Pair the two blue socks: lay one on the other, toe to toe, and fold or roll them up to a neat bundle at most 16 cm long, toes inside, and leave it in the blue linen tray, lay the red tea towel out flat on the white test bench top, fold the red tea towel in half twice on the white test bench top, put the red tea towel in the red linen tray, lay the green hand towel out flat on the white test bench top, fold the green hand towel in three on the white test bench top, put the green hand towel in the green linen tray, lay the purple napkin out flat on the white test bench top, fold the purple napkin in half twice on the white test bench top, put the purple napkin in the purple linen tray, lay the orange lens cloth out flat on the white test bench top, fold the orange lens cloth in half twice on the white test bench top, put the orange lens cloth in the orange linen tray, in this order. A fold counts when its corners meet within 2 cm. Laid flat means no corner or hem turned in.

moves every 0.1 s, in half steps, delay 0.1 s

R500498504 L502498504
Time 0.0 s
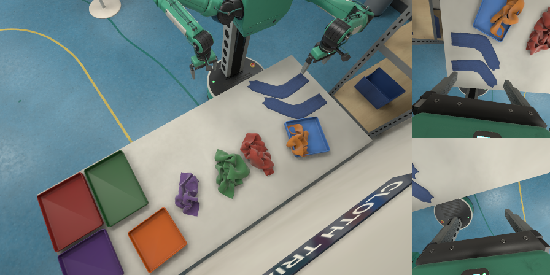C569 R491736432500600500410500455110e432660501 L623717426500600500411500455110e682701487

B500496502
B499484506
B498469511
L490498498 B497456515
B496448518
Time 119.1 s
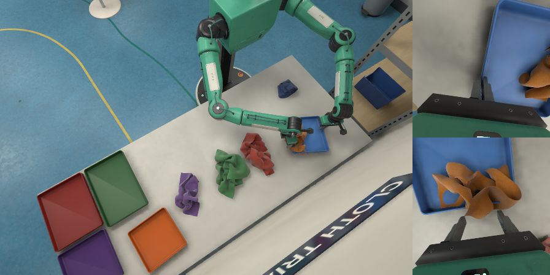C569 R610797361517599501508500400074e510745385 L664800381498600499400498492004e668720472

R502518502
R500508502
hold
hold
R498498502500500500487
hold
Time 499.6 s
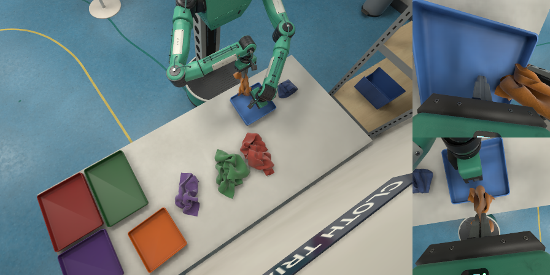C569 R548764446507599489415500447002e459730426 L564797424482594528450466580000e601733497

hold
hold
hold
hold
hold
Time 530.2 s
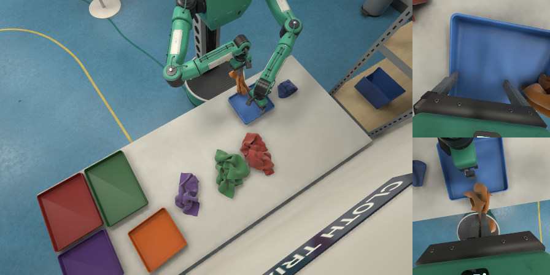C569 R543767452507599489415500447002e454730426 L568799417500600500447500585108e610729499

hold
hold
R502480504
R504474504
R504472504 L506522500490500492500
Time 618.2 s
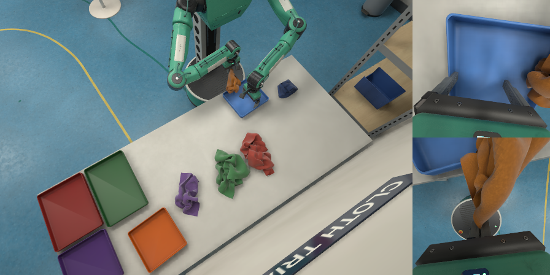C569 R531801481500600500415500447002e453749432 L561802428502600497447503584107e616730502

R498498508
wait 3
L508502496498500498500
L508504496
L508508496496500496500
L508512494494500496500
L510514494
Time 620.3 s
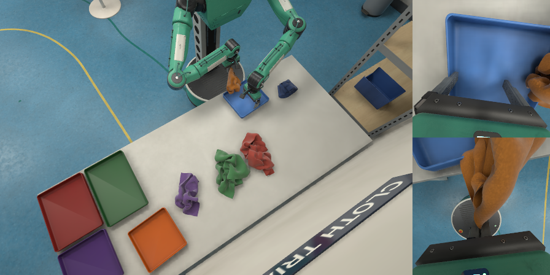C569 R531798482500600500415500447002e454748431 L561802428502600497447504585107e616731502

R498484506
R498492506
hold
hold
hold
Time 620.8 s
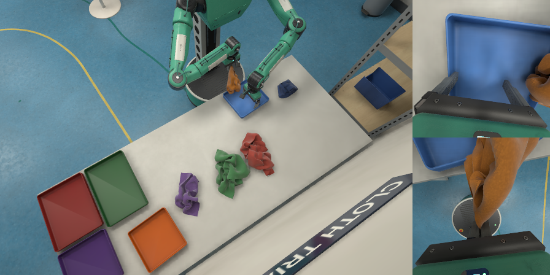C569 R531796483500600500415500447002e455747431 L561802428502600497447504585107e616731502

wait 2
R498494504
R498488502
R498482500
R498478500
R498480500
R498484502 L506518498492500494500
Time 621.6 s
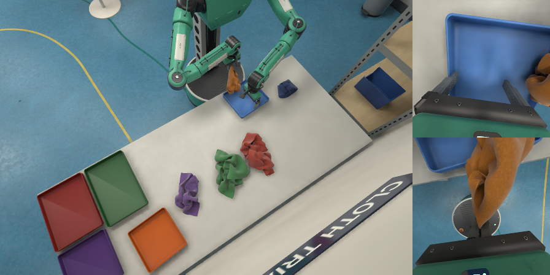C569 R531793482500600500415500447002e455745430 L561802428502600497447503585107e616731502

R498488504
hold
hold
hold
R498492504
R498488500
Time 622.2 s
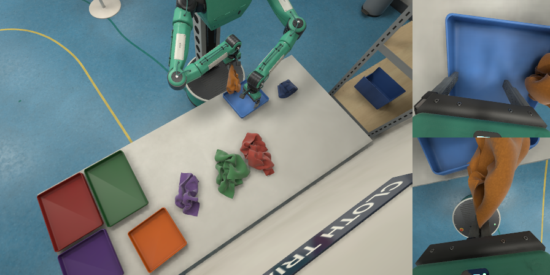C569 R531791481500600500415500447002e455744430 L561802428502600497447504584107e616731502

R498482498
R500478496
R500480496
R498484498
R498488500
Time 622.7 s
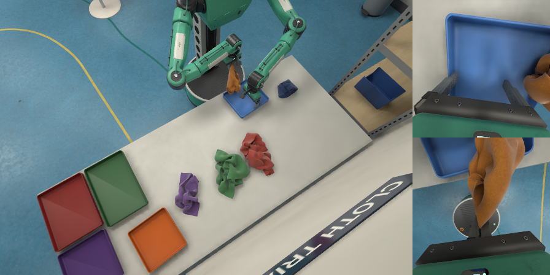C569 R531787479500600500415500447002e455742429 L561802428502600497446503584107e616731502

hold
hold
hold
R498490502
R498486498
R500482494
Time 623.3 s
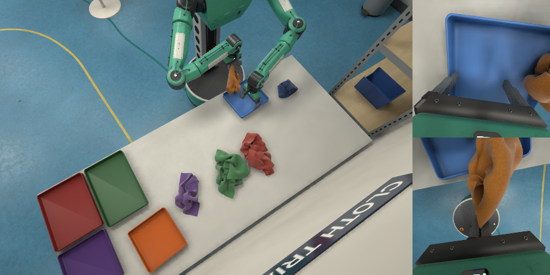C569 R531786478500600500415500447002e454741429 L561802428502600497446503584107e616731502

R500480492
R500480492
R500482494
hold
hold
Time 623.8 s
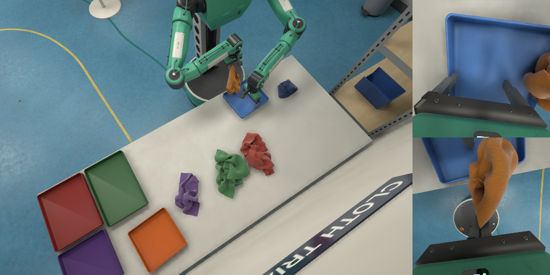C569 R532783475500600500415500447002e454739428 L561802428502600497446503584107e616731502

hold
hold
hold
R500490500
R500486496
R500482490
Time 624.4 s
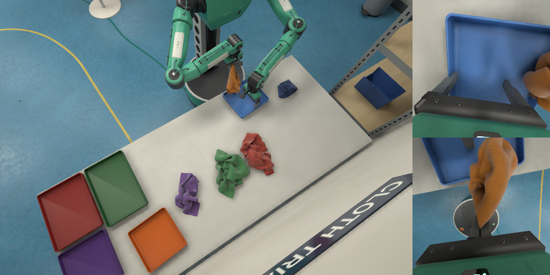C569 R532783474500600500415500447002e453739428 L561802428502600497446503584107e616731502

R500480486
R500482488
R500486492
R500488496
hold
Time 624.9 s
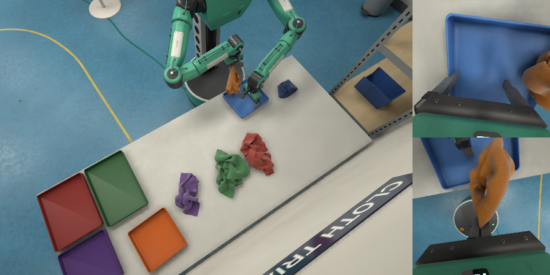C569 R533781471500600500415500447002e452737428 L561802428502600497446503584107e616731502

hold
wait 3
R500490498
R500486494
R500484488
R502482484
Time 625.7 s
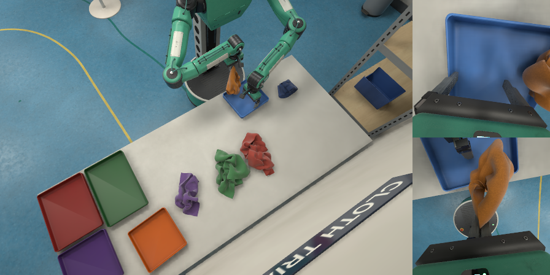C569 R533780469500600500415500447002e451736428 L561802428502600497446503584107e616731502

R502482486
R502484490
hold
R500488498
hold
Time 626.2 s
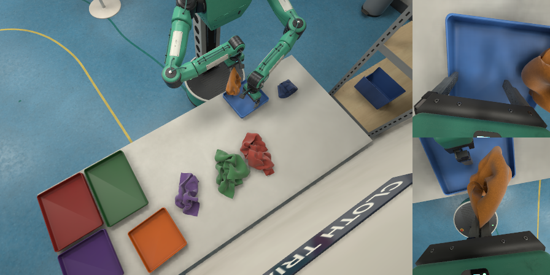C569 R533778467499600501415500447002e451735428 L561802428502600497446503584107e616731502

hold
R500490498
R500488492
R502484486
R502484480
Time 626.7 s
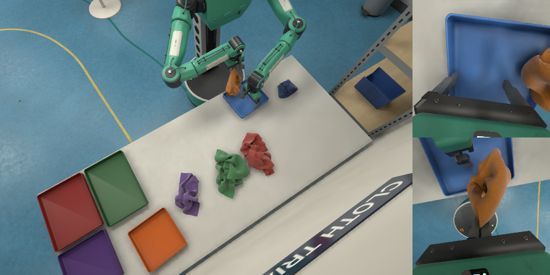C569 R533778465499600501415500447002e450735428 L561802428502600497446503584107e616731502

R502486482
R502486488
hold
R500488498
R500482498
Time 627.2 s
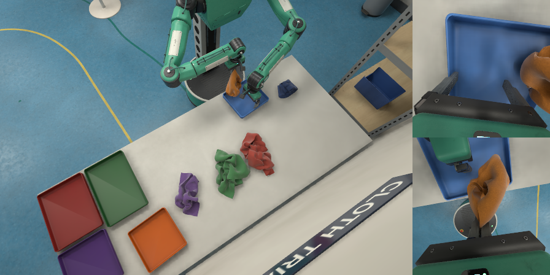C569 R534777462499600501415500447002e449734428 L561802428502600497446503584107e616731502

R500482500498500498500
hold
R500486500
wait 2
R500486494
R502486488
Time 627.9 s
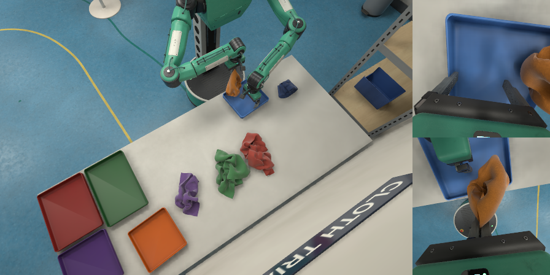C569 R534776462500600501415500447002e449734428 L561801428501600497446503584107e616731502

R504486482e494490498
R504488478e494490498
R504486480e494492500
R504486484e496494500
R504488490e498494500
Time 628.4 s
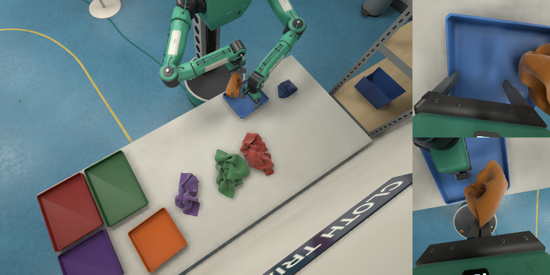C569 R535776457500600501415500447002e448733428 L561801427501600497446503584107e616731502

Re498496498 L508518500
hold
hold
hold
hold
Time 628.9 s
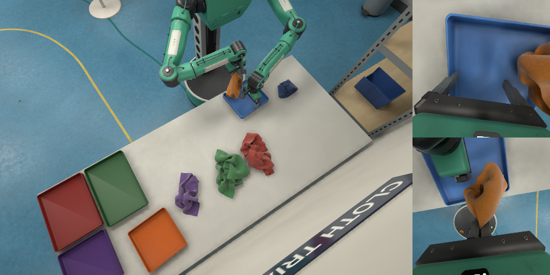C569 R535776457500600501415500447002e448733428 L561802427501600497446503584107e616731502

L508516500494502494500
R502488496 L508512502
R504488494 L506510502496502496500
R504486494 L506506504
R504486496 L506504504496502496500
L504502502496502496500
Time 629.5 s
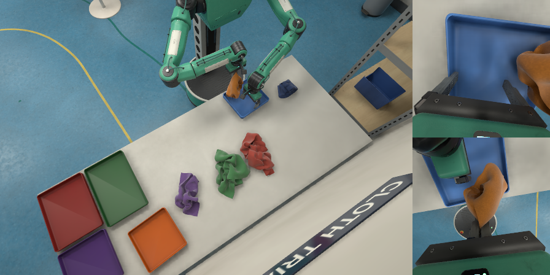C569 R535776456500600501415500447002e448732428 L561801427501600498446502584107e616731502

R502490500
hold
L504504502
hold
L504504502
R496492508 L500504508
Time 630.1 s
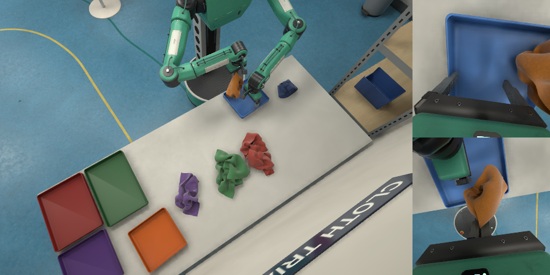C569 R536775455500600500415500447002e449732427 L562801428500600499446501584107e616731502

R490492516 L496504516
R486492524 L490504524
R482494530 L484504530
R480496534 L482504534e508496504
R480496534 L482504534
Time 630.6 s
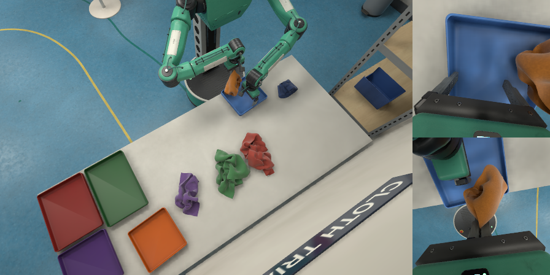C569 R532775461500600500415500447002e447733428 L558801434501600499446501584106e618731504

R480494534 L482502534
R480494534 L482504534
R480494534 L484504534496502496500
R482494534 L484504534
R486494528 L486502528
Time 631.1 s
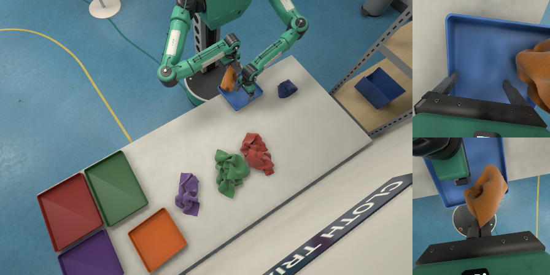C569 R527776469500600500415500447002e445733428 L553801441501600499446501584107e620731505

R490494520 L490502520
R494494512 L496504510
hold
hold
hold
hold
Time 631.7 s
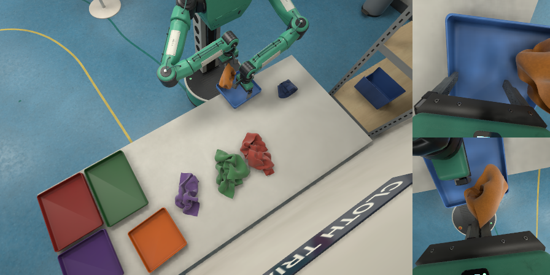C569 R525776472500600500415500447002e445734429 L551801444501600499446502584107e620732505

L502502504
hold
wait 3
R502498500494500496500
R502500496486500492500
R502504490478500488500 L502504500
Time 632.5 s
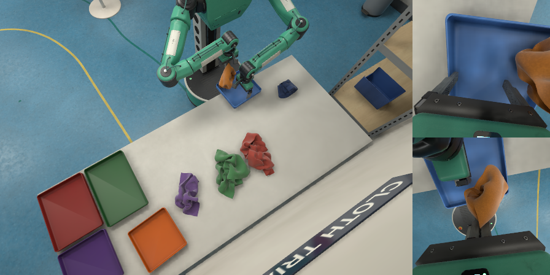C569 R525776472501600499415500447002e445734429 L551801445501600499446501584107e621732505

R504508486474500484500e488502502
R504510486474500484500e488504502 L502504502498500498500e498498498
R504506490480500488500e492504502 L502504502
R506502494490500494500e496504502 L502504502500502500500
R504500498496500498500e498502502 L502502502
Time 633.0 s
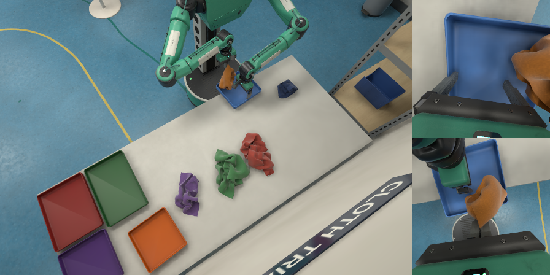C569 R526778468513597479415500447002e443735429 L551802444502600498446503584108e620731505

Re498500500
L502502502500500500500
hold
hold
hold
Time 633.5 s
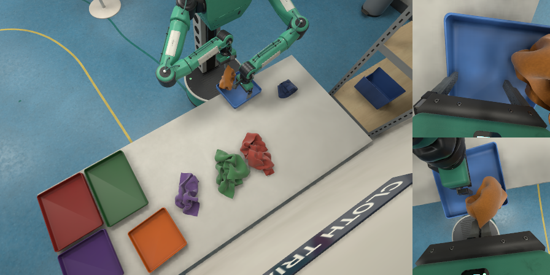C569 R527779468514597478415500447002e443735429 L551802444501600498447502585108e620732505

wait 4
R504496500 L504502502 B499500500
R506496498 L506502498 B497499500
R508496496 L508502496 B496498500
R508496494 L510502496 B494498500
R512498492 L512500494 B493498500
R516496492 L514500492 B492497500
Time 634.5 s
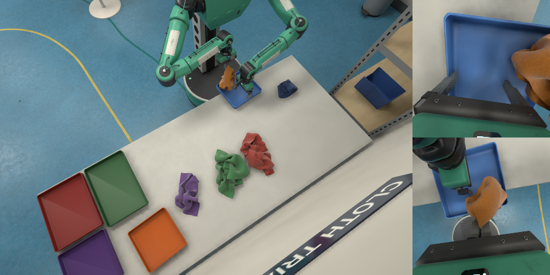C569 R527779467514597478415500447002e442735431 L551802444501600499447502585108e619732507

R518496490 L516500490 B491497500
R518498488 L518500486 B489497500
R518496486 L520500486 B488496499
R522496486 L524500486 B487495499
R522498484 L524500484 B486495500
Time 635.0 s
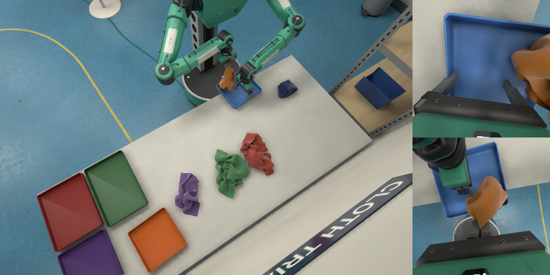C569 R527779467514597478415500447002e440735433 L551802444501600499447502585108e616732510

R524496482 L524500482 B485496500
R526496482 L526500482 B485496500
R526496482e514496496 L526500482 B485495500
R526496482e514494496 L528500482 B484494500
R526498480e516496496 L528500480 B484494499
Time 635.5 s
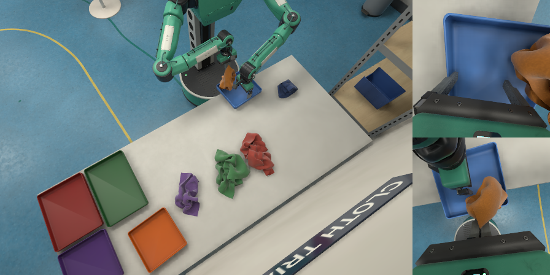C569 R527779467514597478415500447002e438735438 L551802444501600499447501585108e610732515

R526496480e516498498 L526500480 B484495499
R526496480e516500498 L526500480 B484495500
R528496482e516500498 L528500480 B484495500
R526496482e516500498 L528500482 B485495500
R524496482e516498498 L526500482 B485495500
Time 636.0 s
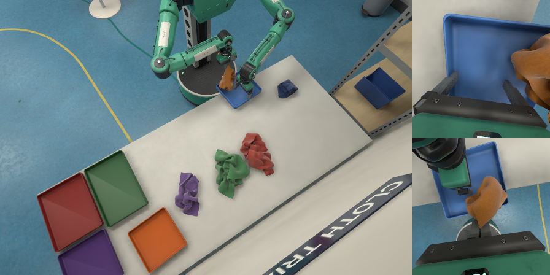C569 R527779467514597478415500447002e435734444 L551802444501600499447501585108e601731522

R524498482e514500498 L524500484 B486495500
R522496484e514500498 L522500486 B487496500
R520496486e514500498 L520500486 B488496500
R520496488e514500498 L520500488 B488496499
R518496490e512498498 L518500488 B489496499
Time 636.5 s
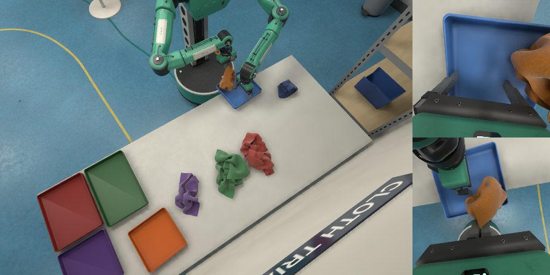C569 R527779467514597478415500447002e433734448 L551802444501600499447501585108e594731526

R514496490e510498498 L514500490 B491497500
R512496492e508500500 L512500492 B492498500
R512498492e508500500 L512500494 B493498500
R510496496e506500500 L510500496 B495498500
R506496498e504502500 L506500498 B497499500
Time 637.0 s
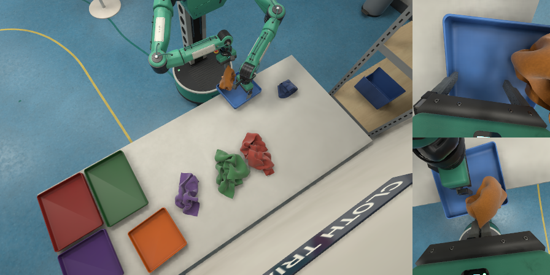C569 R527779467514597478415500447002e432734451 L551802444501600499447502585108e591731528

Re502500500 B498499500
hold
hold
hold
hold
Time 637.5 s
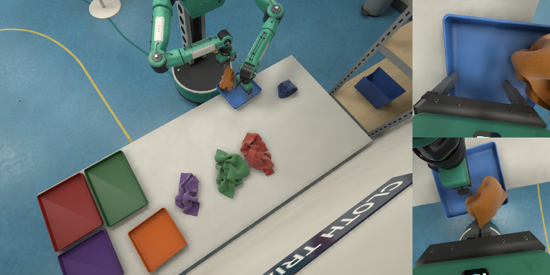C569 R526779467514597478415500447002e431734451 L551802444501600499447502585108e589730528

R500498498494500496500 L500498502500500500500
R502502492488500492500
R502508488480500488500
R504514484476500486500
R506520480472500484500
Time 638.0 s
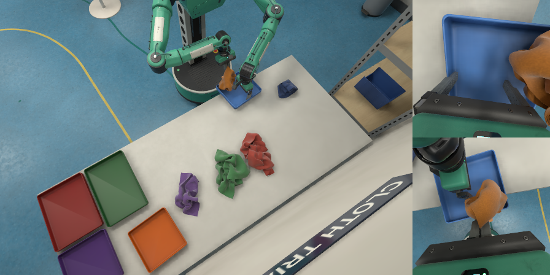C569 R527781464521592466415500447002e429736452 L551802444501600499447501585108e589731528

R506520478472500482500
R504518480472500482500
R504516480474498484500
R506518480474498484500
R506520478476500484500e486518508
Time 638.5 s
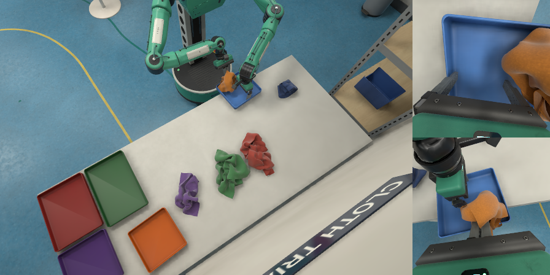C569 R528786458535576445415500447002e424741454 L551802444501600499447501585108e589731528

R506522478478500486500
R506522478480500488500
R506520482484500490500
R504514486488500492500
R504506494492500496500
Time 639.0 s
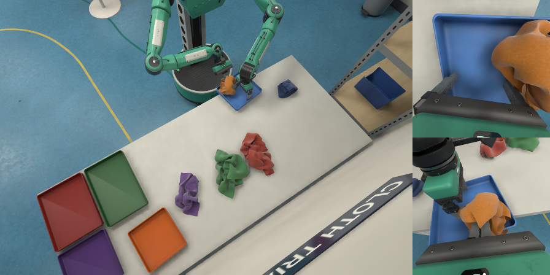C569 R530792452542562434415500447002e421746456 L551802444501600499447501585108e589730528

hold
hold
R500498502
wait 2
L500496504
R500496500
hold
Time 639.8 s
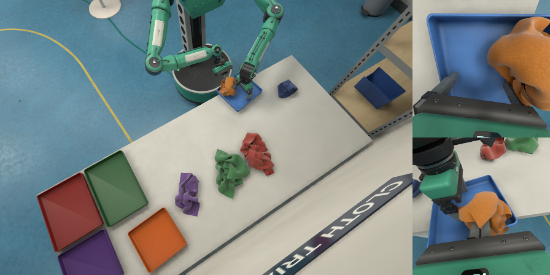C569 R530792452542561433415500447002e421747456 L551802444501600499447502585108e589730528

hold
hold
R500498502500500500514
R500496502500500500524 L502500504
R500496504 L500504504
R498494506500500500508 L500506502502500502500
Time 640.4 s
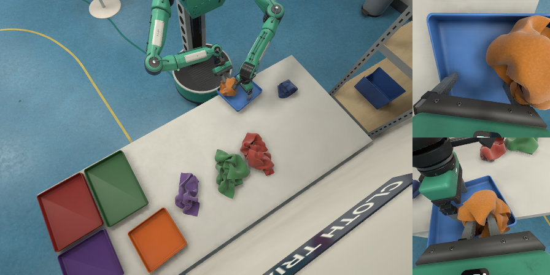C569 R530792452542561433415500447026e421746456 L551802444501600499447501585108e589730528

R498492508 L500506502
R496490510 L500506502
R492486516
R488482524500500500507e498492496 L500506504
R482474534
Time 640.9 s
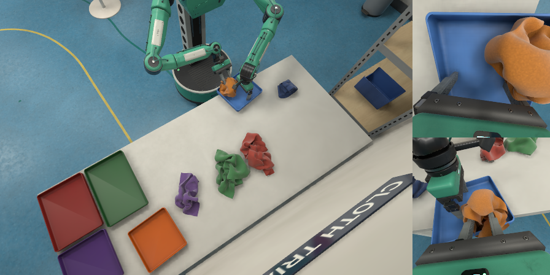C569 R528789455542561433415500447041e420745456 L551802444500600500447500585108e589731528

R476470544500500500504
R474472548498500500500
R476482548494498496504
R480500544486496490500e492518508
R482516542478494486504e490528514
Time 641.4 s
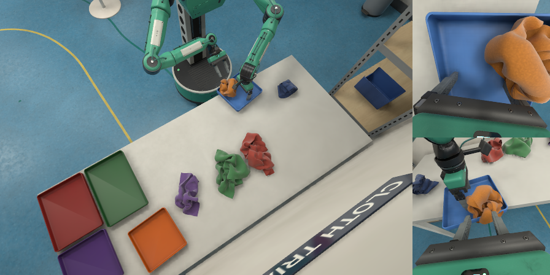C569 R521784467545557431416501445049e418747457 L551802444500600500447500585108e589731528

R486524542474494484500e490538518
R488526542474492482503
R490528536474492482500
R490530528474494482500
R496532518476494482500
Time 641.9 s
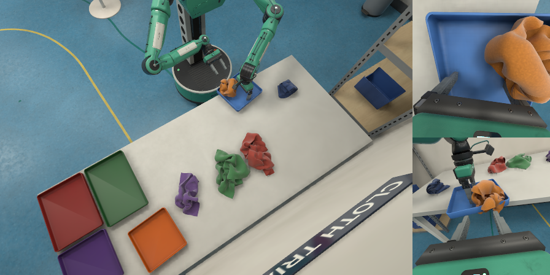C569 R518791476556534425420500440056e415756461 L551802444500600500447500585108e589731528

R502536508476494482505e498526514
R504538502476492480500e502522512
R506538500476492480500e504524512
R506538498476494480500e508526514
R508538498476494482503
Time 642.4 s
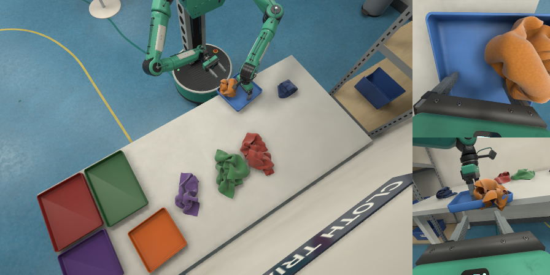C569 R519802477565503424424501435061e415765467 L551802444500600500447500585108e589731528

R506530496480494486500
R504522498486496490500
R502508500494498494500
hold
hold
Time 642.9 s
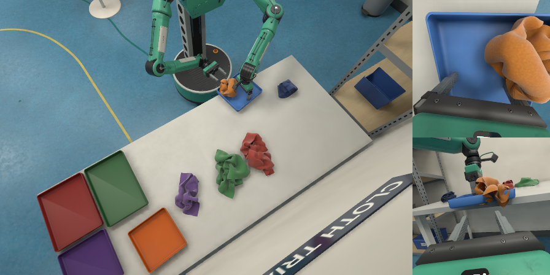C569 R519807476567489426426500433064e417769469 L551802444500600500447500585108e589731528

hold
R506498494500500500503 L500508504
R512498486498500500493 L500510504
R518498476498502498500 L500512504
R522498470498502498493e518496492 L500514502
R524498468496500498500e520494490
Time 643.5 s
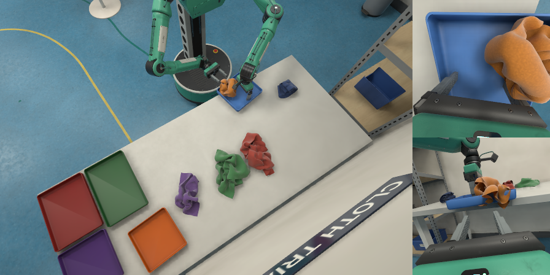C569 R522807473566488426426500433057e418769468 L551802444500600500447500585108e589731528

R524498468496500498500e518494492
R524498468e516494494
R526498470e516494494
R528496470e516494492
R526496472e516494492
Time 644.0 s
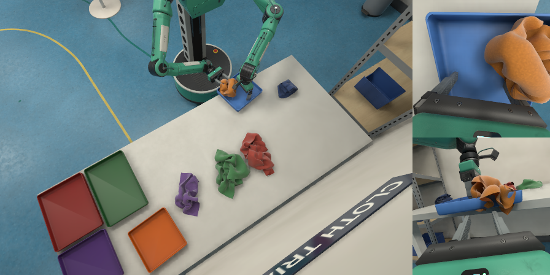C569 R529807463566486426425500434052e424767466 L551802444500600500447500585108e589731528

R522498476e514494494
R516498484
R508498492
hold
R500498500
